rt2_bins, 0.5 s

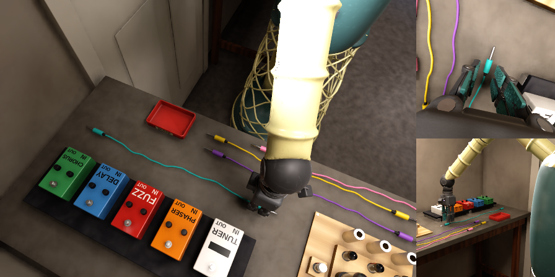R 798 -3 907, 0 0 -100, 100 -3 0, 33. Camera 1002 -72 1575, -42 -17 -89, -39 92 1

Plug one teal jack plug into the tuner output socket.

0 130 126 120 128 128 126 181
